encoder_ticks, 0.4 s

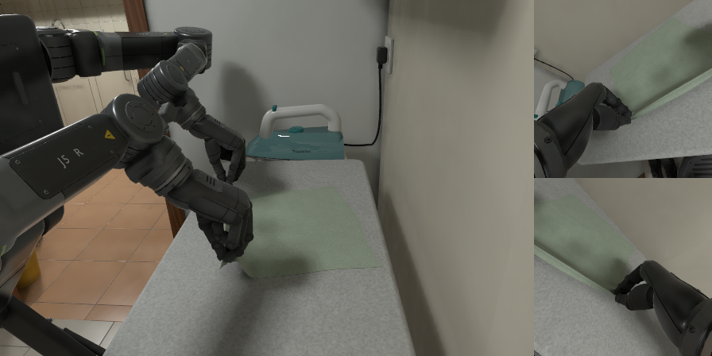R joints 77 39 -86 121 44 -79 72, 436 -80 932, -2 0 -100, 98 22 -2, 0, tips 15 38 126, 23 48 125, 8 49 126, -10 41 57, -21 41 52. L joints 85 48 -98 135 44 -91 102, 383 159 932, -3 -1 -100, -98 -22 3, 0, tips 15 -39 126, 23 -48 125, 8 -49 126, -10 -41 57, -22 -42 51. Torso joints 313. Camera 575 -519 1254, -15 90 -42, 99 13 -7
2924,2491,1066,3425,2545,1152,2868,0,15,38,126,23,48,125,8,49,126,-10,41,57,-21,41,52,3020,2590,936,3580,2547,1010,3207,0,15,-39,126,23,-48,125,8,-49,126,-10,-41,57,-22,-42,51,313

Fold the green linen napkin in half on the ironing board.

2964,2465,1091,3373,2628,1135,2817,0,17,58,118,22,42,123,5,39,121,-10,43,56,-21,42,51,3066,2597,971,3530,2660,1029,3146,0,17,-60,119,21,-41,123,5,-40,122,-10,-43,56,-21,-41,51,313
